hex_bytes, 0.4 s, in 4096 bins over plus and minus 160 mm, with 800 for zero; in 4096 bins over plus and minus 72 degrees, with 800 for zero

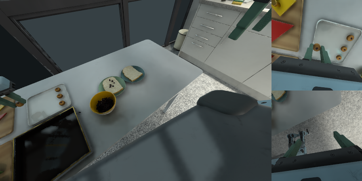R 318 107 287, 0 100 0, 89 0 45, 110. L -534 365 192, 0 100 1, 80 -1 60, 24. Base. Camera 439, 0 81 58, 100 0 0

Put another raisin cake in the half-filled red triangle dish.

8008008008008008000005843E17E9800800800CD8800800800
